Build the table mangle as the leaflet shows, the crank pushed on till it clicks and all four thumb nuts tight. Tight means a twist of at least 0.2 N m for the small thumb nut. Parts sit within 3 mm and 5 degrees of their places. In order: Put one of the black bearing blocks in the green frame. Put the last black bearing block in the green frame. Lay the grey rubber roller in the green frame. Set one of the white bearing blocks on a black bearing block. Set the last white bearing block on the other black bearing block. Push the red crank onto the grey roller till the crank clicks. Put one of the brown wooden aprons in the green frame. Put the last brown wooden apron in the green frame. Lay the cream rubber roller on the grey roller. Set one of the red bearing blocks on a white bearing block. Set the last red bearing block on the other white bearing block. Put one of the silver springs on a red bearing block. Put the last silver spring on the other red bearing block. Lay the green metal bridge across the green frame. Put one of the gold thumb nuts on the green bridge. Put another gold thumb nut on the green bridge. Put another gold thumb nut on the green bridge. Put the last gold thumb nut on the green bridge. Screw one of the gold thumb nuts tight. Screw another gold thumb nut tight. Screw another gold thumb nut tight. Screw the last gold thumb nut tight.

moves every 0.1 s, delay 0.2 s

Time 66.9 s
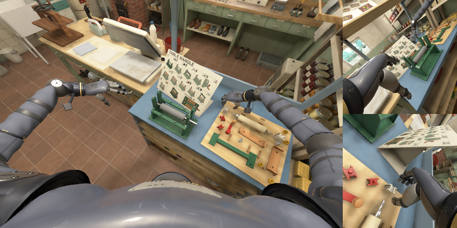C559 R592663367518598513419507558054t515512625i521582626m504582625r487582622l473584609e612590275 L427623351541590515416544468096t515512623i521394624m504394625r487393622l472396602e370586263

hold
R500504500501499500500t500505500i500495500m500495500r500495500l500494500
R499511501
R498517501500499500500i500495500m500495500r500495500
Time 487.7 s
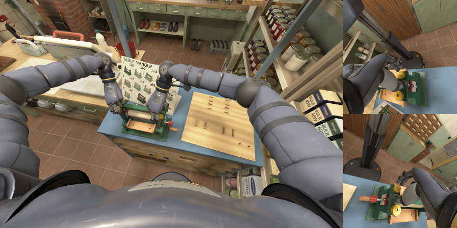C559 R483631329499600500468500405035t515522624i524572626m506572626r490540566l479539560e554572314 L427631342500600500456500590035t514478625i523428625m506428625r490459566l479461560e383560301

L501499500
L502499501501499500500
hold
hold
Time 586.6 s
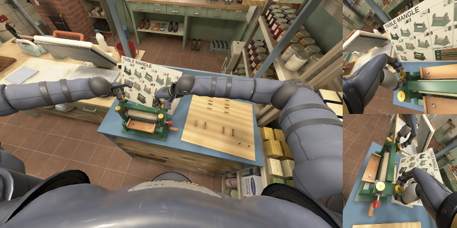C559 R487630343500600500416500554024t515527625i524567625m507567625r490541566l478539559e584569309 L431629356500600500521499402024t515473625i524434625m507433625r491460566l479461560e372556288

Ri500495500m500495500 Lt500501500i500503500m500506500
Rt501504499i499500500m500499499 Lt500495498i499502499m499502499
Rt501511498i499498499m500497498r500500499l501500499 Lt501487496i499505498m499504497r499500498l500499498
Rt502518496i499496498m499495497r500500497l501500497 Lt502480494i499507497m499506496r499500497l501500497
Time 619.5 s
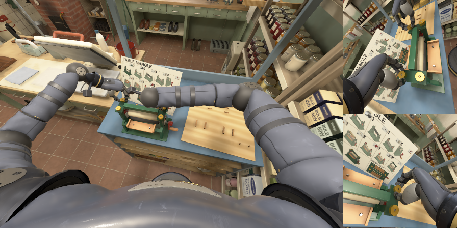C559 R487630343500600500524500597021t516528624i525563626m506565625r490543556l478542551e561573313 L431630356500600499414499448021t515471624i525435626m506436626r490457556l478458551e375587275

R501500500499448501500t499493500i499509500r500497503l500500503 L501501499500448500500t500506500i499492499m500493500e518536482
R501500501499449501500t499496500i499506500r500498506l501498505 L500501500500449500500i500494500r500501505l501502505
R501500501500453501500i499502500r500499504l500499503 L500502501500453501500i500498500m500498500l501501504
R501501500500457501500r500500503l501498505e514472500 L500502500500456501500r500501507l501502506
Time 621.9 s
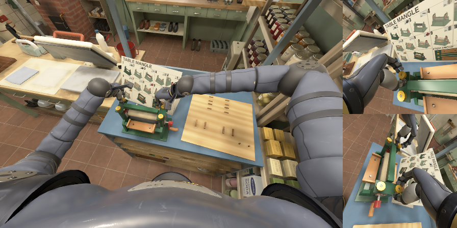C559 R487630343500600500416500554024t515527625i524565626m506566626r490540566l478539560e582557312 L431630356500600500521500402024t515473624i524434625m506435626r490459566l478461560e389607270

Rt500501499i500498499m500498499 Lt500501500i500506500m500500499
R501500500t500507498i499496499m500496498r500500499l501500499 Lt500497499i499502499m500503498
Rt501514496i499494498m500493497r500500497l501500497 Lt501490497i499504498m500506497r500500498l501499498
Rt501518494i499491497m500491496 Lt501483495i498506497m500510496r500500497
R501500499500510499500r500500497 L501500499500510500500t501488497i499505499m500507498l501499497
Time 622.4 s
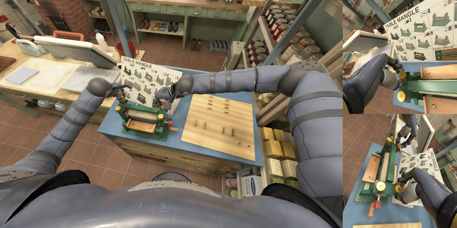C559 R487630343499600500416500554018t515530624i524562626m506564625r490540565l479539559e582557312 L431630356500600500521500402019t515472624i524438625m506437625r490459566l478461559e390607270

R500500499500527499500i498491497m499490497r500500497l501500498 L501500500500528500500r500500497
R500500500500540500500t502516495l501500498 L500500499500540500500r500500497l500500498
R500499500500547500500r500500497l500500498 L500500499500546500500t500488497i499506498m499507497l500500498
R500499500500550499500r500500497l500500498 L501500499500550499500t500486496i499508497m499509496r500500497l500500498
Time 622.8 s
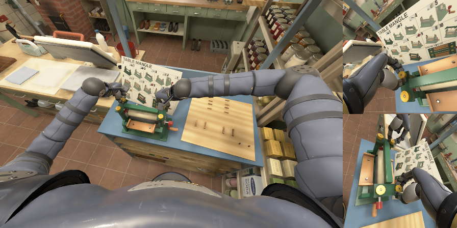C559 R487630343500600499440501580017t514531624i524562625m506564626r490540561l479539556e580563312 L431630356500600500485500401018t516470624i524437626m507437626r490459562l479460556e382601268

R500500500501551499500 L500500499500550499500t500484495i499509497m499510496l500499498
R501500500501550499500r500501498l500501498e457515504 L500500499500549499500t500484495r500499497l500499498
R501499500500551499500 L500500499500551499500l500499498
R500500500500552499500 L500500500500553499500r500499498l500499498
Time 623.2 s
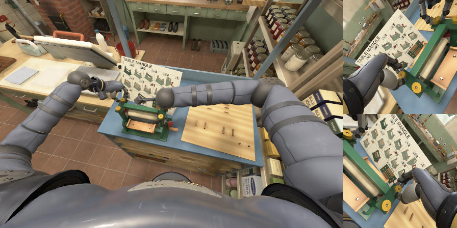C559 R487630343499600500512500599017t515531624i524562625m505563626r490540558l479540553e565572313 L431630356500600500422500438017t516470624i524438625m506438625r490459559l478459554e377592272

R500499499500537499500t501517495m501492497r499501499l500501499 L500499500500538500500
R501499499500515499500 L500499499500516500500
Lt499485495r499499499l500500499
R501499498500500500500r500501499l500501499 Lt499486496i498508498m500509497
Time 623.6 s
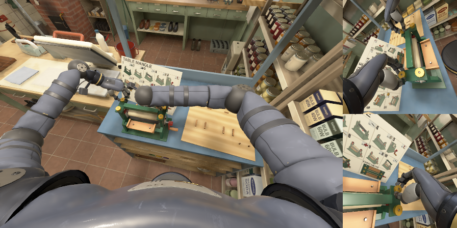C559 R487630343500600500561500579017t515530624i524561625m506563626r490541557l478541552e551578312 L431630356501600500401501487017t516470624i524438625m506438625r490458557l478458552e382591282

Rt501516495m499493496 Lt498491498i499505499m500506498
R500499499500496500500t500507498i499496499m500497498 L500499499500497500500t500496499i499502499m500503499
R500498499500491500500t500499500i500501500m500501500r500499501l500499501e507492503 L500498499500491500500t501500500i500500499m500500499r501501501l500500501
R501498499500477500500t500498500i500502500m501501500 L500498499500477501500t501501500i500498500m500498500
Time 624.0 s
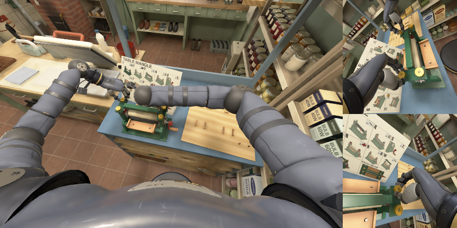C559 R487630343500600500560500580017t515530624i524562625m506563625r490542556l478542551e551578312 L431630356501600500401501486018t516470624i524438626m506437626r490458556l478458551e382591282

R501498499500460500500t500497500i500503500m500502500 L500499499499460501500t501503500i500497500m500498500
R501499499500452500500t499496500i500504500m500504500e543483501 L501499499500452500500t500504500i500496500m500497500e487503471
R501499499500450501500t499492500i500508500m500508500r500500502l501500502 L501499499501451500500t500507500i500493500m500492500r500501502l501501502e498514475
R501500499499450501500t500495500r500500504 L501500500500451500500t499505500i500493500r500502503
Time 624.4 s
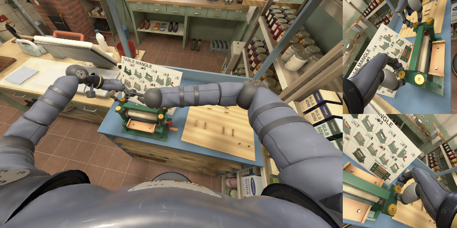C559 R487630343501600500521500598023t515527624i524564626m507565626r490541557l478541552e560574313 L431630356500600499416499445023t516472624i524434626m506435626r491459557l478458552e378591276

R501500500499449500500t500497500m500504500l501497503e537481495 L501501501500450500500i499496500m501495499r500501506l501503504e514523491
R500500501500451501500r500501504l501498503 L501500501500451500500
R500501500500455501500r500500504l500499503e519476498 L501501500500455500500l501502503
R500501500499462501500r500501503l500500502e507471502 L501502500500462501500r500500502l500500502
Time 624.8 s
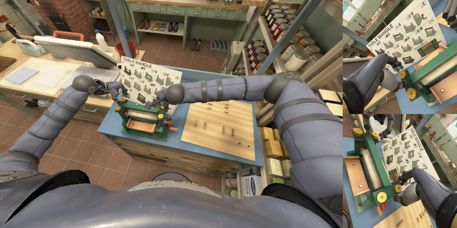C559 R487630343501600500448501585035t515522624i524572626m507572626r490541561l479539555e577566312 L431630356500600500476500403035t515478624i524428625m506428625r491460562l479461555e379598268

R500499501500478502500r500500502l500500502 L500502499499478501500r499500502l500500502
Rr500500502 L500501499499493500500
R500500500500499500500l500500502 Lr500500502l500500502
Rr500499501
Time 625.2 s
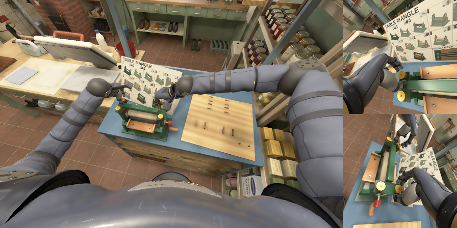C559 R487630343500600500416500554035t515522624i524572626m506572626r490541565l479539558e582556312 L431630356501600500521500402036t515478624i523428625m507428625r490460565l479462558e389607270

Ll500499501
Rt500505500i500494500m500494500 Lt500496500i500505500m500504500
hold
Rt500505500i500494500m500494500 Lt500496500i500505500m500504500
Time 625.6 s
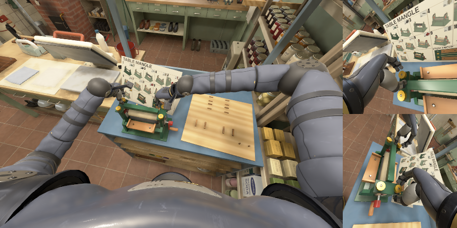C559 R487630343500600500416500554034t515522624i524571626m506571626r490540566l478539560e582556312 L431630356501600500521500402034t515478624i523429625m507428625r490460566l478461559e389607270

Rt500504500i500494500m500494500 L500500500t500496500i500505500m500504500
Rt500504500i500494500m500494500 Li500505500m500504500
Rt500504500i500494500m500499500 Lt500497500i500505500m500504500
Rt500504500i500499499m500500499 Lt500496500m500504500
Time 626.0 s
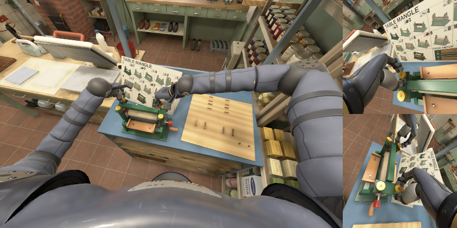C559 R487630343500600500416500554021t515528624i524563626m506565626r490540566l478539560e582556312 L431630356501600500521500402023t515473624i523435626m506434625r490460566l478461559e389607270

Rt500504499i499496499m500495498 Lt500501500i500500499m500504500
Rt501510497i498494498m500492497r500500497l501501498 Lt499500500i500502499m499500500
Rt501511497i498492498m499491497 Lt500493499i499505499m500502499r500499499l500500499
Rt501512496i499492497m499491497r500500497l501501497 Lt501487497i499508499m500505498r500500497l501500497
Ri499492497r500500497 Lt500492498i499505499m500503499
R501500499500504500500t501512496r500500497l500500498 L500500499500504501500t500492497i499506498m500504498r500500497
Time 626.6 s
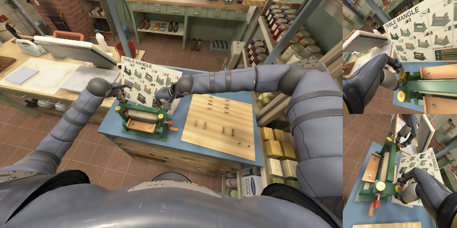C559 R487630343500600500416500554018t515530624i524562626m506563626r490540563l479540558e582556312 L431630356501600500521500402020t515471624i524437625m506436625r490460566l478461559e390607270

R500501499499520500500t501514496i498491498m500491497r500500497l500500498e499517498 L500500500500520501500t500491497i499507498m500505498r500500497l501500498
R500500499500536500500t501516495i498491497m500490496r500500497l500500498 L500500500500536500500t501489497l500500498
R500500499501545500500l500501498 L500500499500544499500t501487497i499507498r500500497l500500498
R500500500500549500500r500501497l500501498e473521504 L500500499500549499500t501485496i499508497m499506498r499500497l500500498
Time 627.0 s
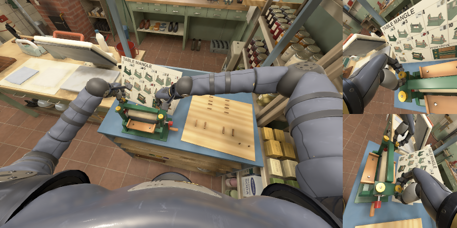C559 R487631343500600499429501570017t515530624i524561626m506563626r490540560l479540555e580562311 L431630356499600499500499400018t515471624i524438625m506437625r491460562l479461556e383603268

R500500500500550500500t503515495l500501498 L500500499500551499500t501485496i499509497l500499498
R500500500500549499500e459517504 L500500499500549499500r500499497l500499498
R501500499500549499500 L500500500500548499500r500499498l500499498
R500500499500552499500r499501499l500501499e453517499 L500500500500551499500i498509497r500499498
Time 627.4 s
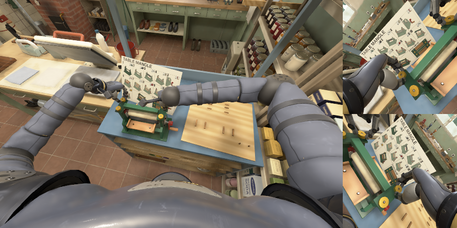C559 R487630343499600499494501600017t514530624i524561625m506563625r490541557l478541552e567571313 L431630356499600499433499426017t516470624i524438625m506437625r490460559l479460553e377592271

R500500499500547499500 L500499500500547499500
R500499499500527499500 L500499500500527499500r500499499l500499499
Rm500492497r500502499 L500499500500508500500
hold
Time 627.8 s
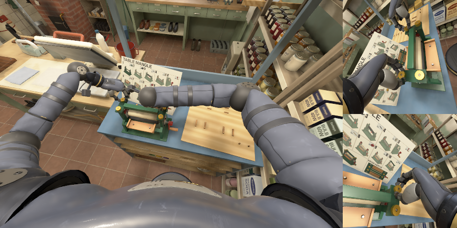C559 R487631343500600500559501581017t515530624i524561625m506563625r490542556l478542551e552577312 L431630356500600500401500485017t516470624i524438625m506437625r490459557l478459552e382591282

Lt499486496r499498499
L500500500500500500500
Rt502514496 Lt499487496
R500499499500497500500t501506499i499496499m500496499 L500499499500497500500t500494498i499504499m500503499r500501500
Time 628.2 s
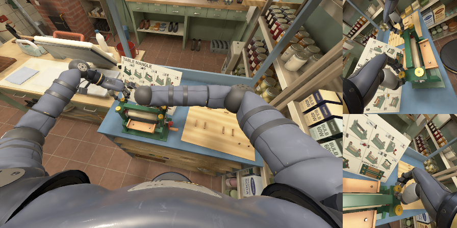C559 R487631343500600499561501579017t515530624i524561625m506563625r490543556l478542551e551577312 L431630356500600500401500487017t516470624i524438625m506437625r490458556l478458551e382591282

R500498499500492500500t500499500i500501500m500501500 L500498500500491500500t501500500i500499500m500499500
R500498499500477500500t500498500i500502500m500502500 L500498500500477500500t501502500i500498500m500498500
R500499499500460500500t499497500i500503500m500503500e535484504 L500499499500460501500t501503500i500497500m500497500
R500499499500452501500t499497500i500504500m500503500 L501499498500452501500t500504500i500497500m500496500e486502471
